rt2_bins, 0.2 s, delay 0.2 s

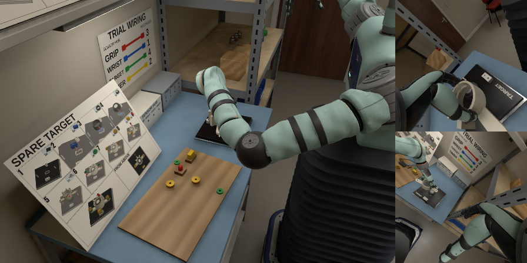R 267 -183 434, -34 7 -94, 92 -19 -34, 81, tips 13 -10 103, 18 89 104, 3 90 105. L 475 25 112, 0 0 -100, 5 100 0, 63, tips 12 -4 105, 20 -79 106, 5 -80 105. Base. Camera 274 894 712, 26 -75 -61, -95 -32 0

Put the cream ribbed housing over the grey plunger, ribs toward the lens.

0 128 128 128 128 128 128 0 128 128 128 128 128 128 128 128 128 127 111 122 128 129 116 103 128 128 128 128 128 128 128 128 128 128 128 128
